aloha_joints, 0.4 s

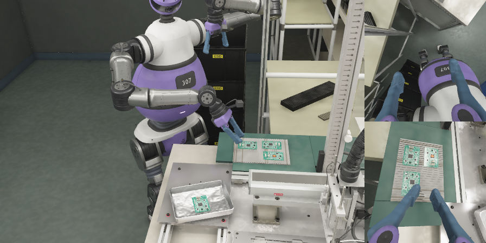R joints 84 32 -86 84 -107 56 20, 656 -111 70, 49 34 -81, 57 -82 0, 24. L joints 112 25 -69 116 -57 106 -81, 297 81 280, 0 0 -100, 0 -100 0, 100. Torso joints 259. Camera 1568 -983 967, -70 47 -54, 59 81 -6
[1.962, 0.443, -1.210, 2.027, -0.999, 1.852, -1.406, 1.00, 1.474, 0.560, -1.507, 1.458, -1.860, 0.972, 0.346, 0.24, 0.259]

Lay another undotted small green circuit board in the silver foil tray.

[1.962, 0.442, -1.210, 2.027, -0.999, 1.852, -1.406, 1.00, 1.431, 0.533, -1.498, 1.445, -1.777, 0.937, 0.145, 0.24, 0.259]
